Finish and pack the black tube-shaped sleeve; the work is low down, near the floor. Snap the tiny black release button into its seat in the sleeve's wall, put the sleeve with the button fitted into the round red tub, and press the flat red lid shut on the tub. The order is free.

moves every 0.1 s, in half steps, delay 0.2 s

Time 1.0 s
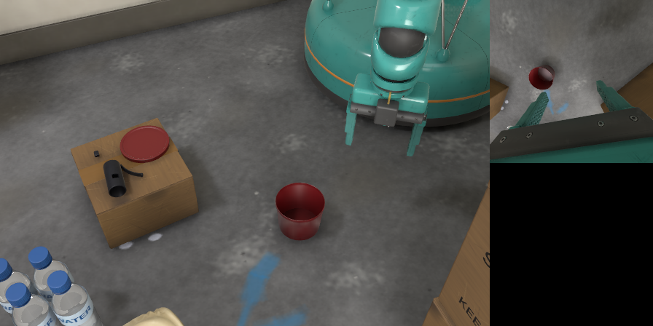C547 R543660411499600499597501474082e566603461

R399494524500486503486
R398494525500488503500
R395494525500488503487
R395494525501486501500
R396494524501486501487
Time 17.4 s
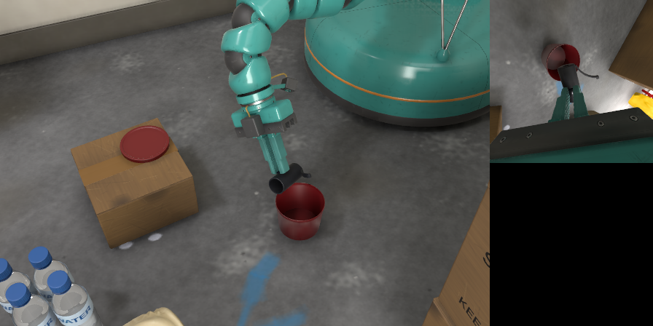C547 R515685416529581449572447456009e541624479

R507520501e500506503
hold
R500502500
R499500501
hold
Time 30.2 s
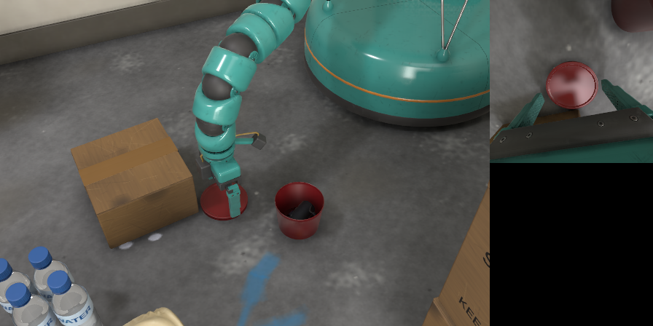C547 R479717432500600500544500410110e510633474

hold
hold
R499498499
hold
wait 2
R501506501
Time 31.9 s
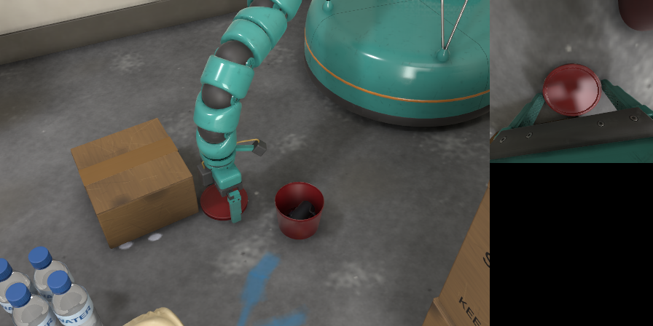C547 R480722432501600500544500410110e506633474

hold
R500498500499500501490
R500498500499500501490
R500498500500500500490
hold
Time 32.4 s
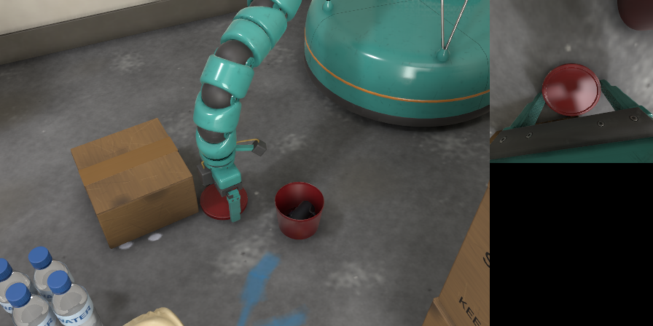C547 R480722431500600500544500410104e506633474

hold
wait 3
R504474498
R510448495
R520430494
R528418490
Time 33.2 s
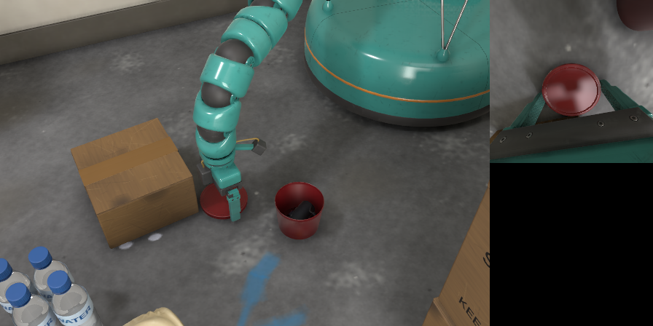C547 R480718431501600499544499410104e510632473

R541412489
R556420484
R574446473
R589474463
R595492463
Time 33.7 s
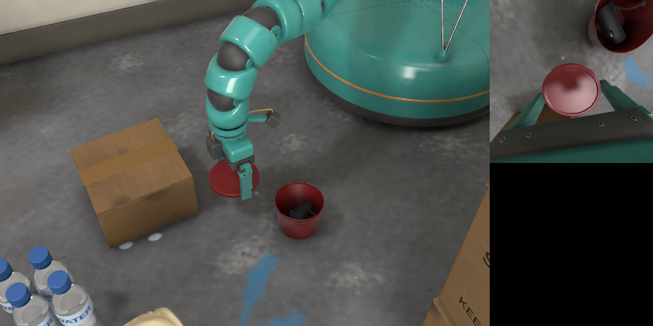C547 R490697427501600499544499410104e528625468

R593496464
R584498469
R570502475
R549514483
R531524488
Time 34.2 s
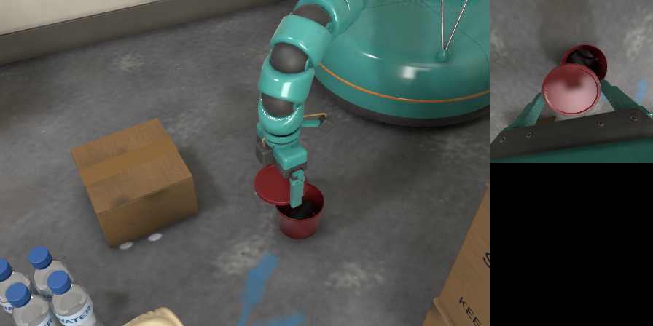C547 R514695418500600500544500410104e541623465

R514524494
R503516497
Re493496502
R500500500
hold
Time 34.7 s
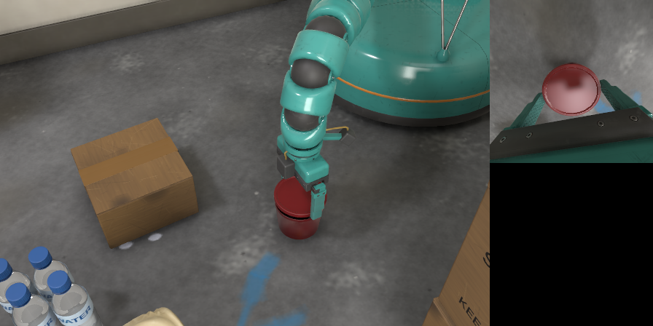C547 R519701416501600500544500410104e541624465

hold
R500504497
R500508497
R500508497
R500506497
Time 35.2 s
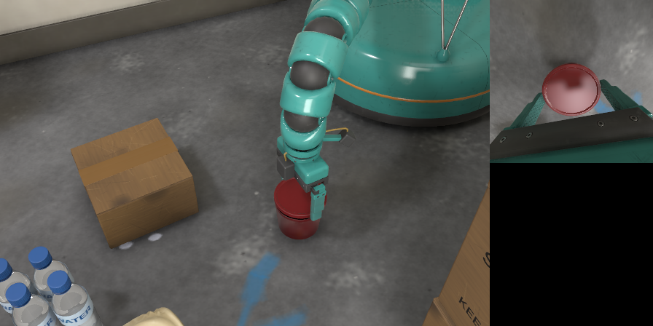C547 R519702415501600500544500410104e540624464

R500508500
R500508500
R500512500
R503514500
R503516500
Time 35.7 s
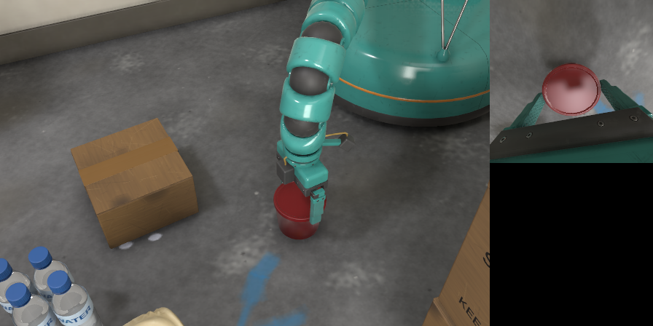C547 R519703415500600501543501410104e538624464

R503518500
R501518501
hold
R503512503
hold
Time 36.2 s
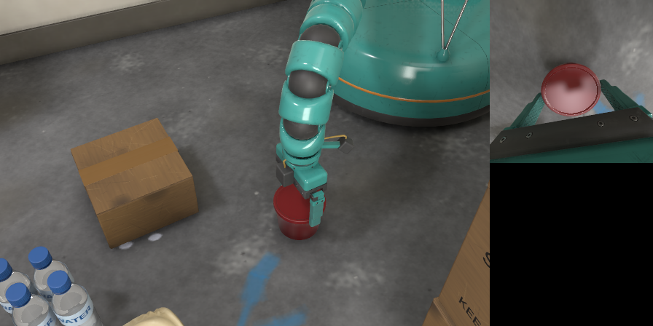C547 R519704414501600499544499410104e538625465

R503504503
R503498503
R503490503
R500486503
R500490503
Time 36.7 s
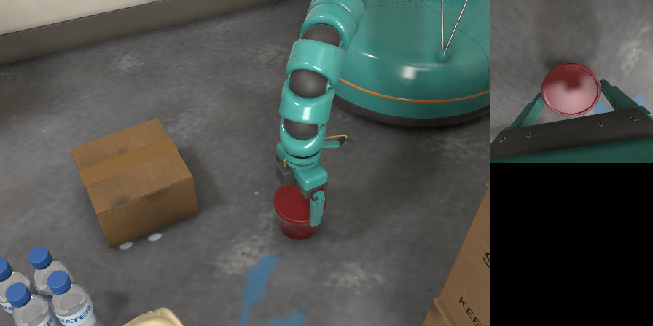C547 R519703415501600500544499410104e539625464

R500494500
hold
R500498500
hold
R500498500
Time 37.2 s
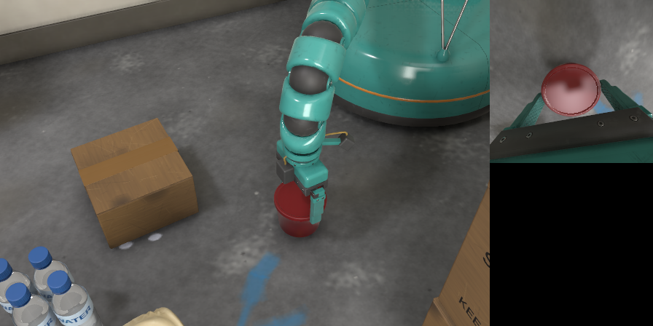C547 R519703415501600500544500410104e539625464

hold
R500502500
R500506500
R500506500
R500504500500500500514
R501502501
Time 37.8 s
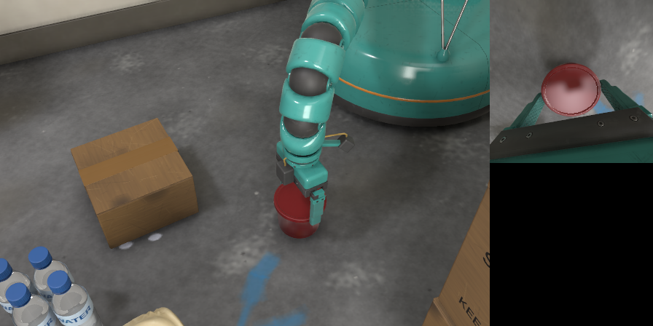C547 R519704415501600500544500410104e539625464

hold
hold
hold
hold
R500496500
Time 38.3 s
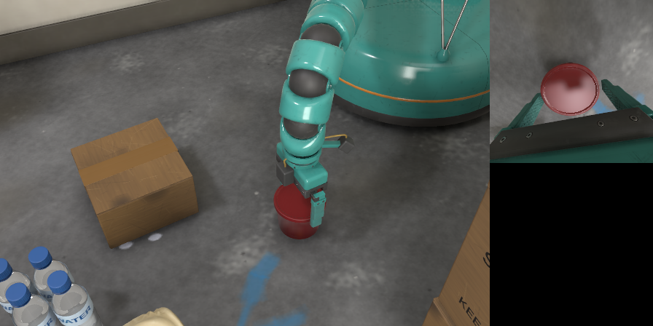C547 R519704415501600500544500410110e539625464

R500484500
R503466500
R503448500
R500434497
R501436496
R497444497
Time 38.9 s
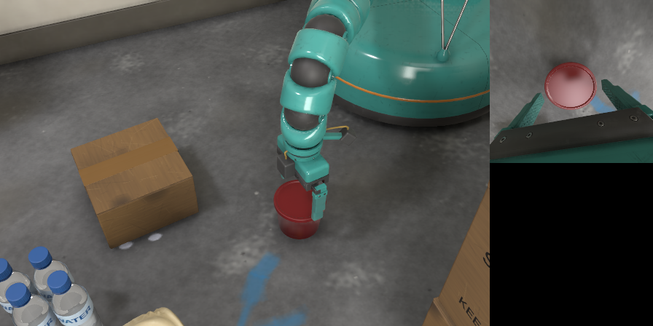C547 R520694415501600500544499410110e543621464

R500458500
R500470500
R500484500
Re500504497
R500498500
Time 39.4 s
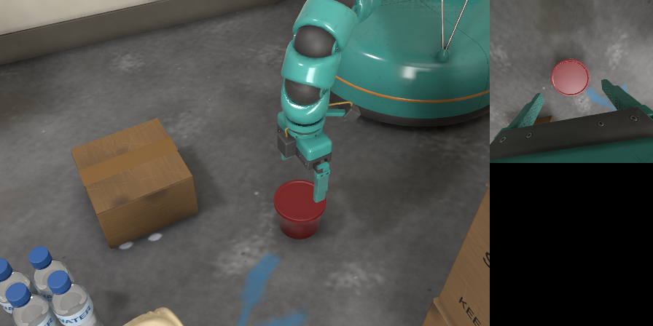C547 R520684415501600500544499410110e546616463

hold
hold
hold
hold
hold
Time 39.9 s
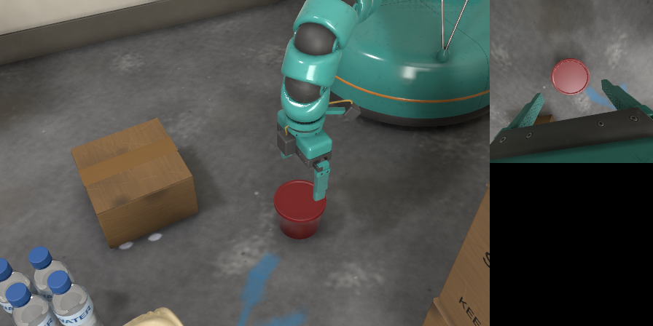C547 R520684415501600500544500410110e546616463

hold
hold
hold
hold
hold
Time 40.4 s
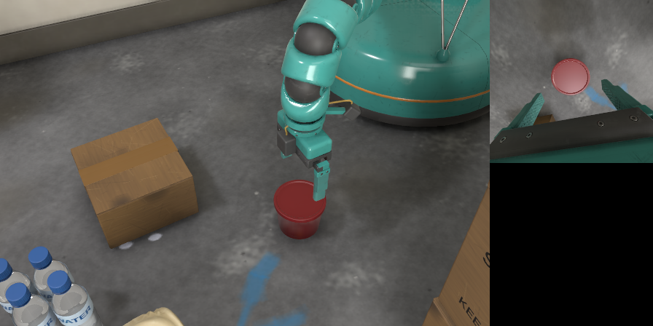C547 R520684415501600500544500410110e546616463

done
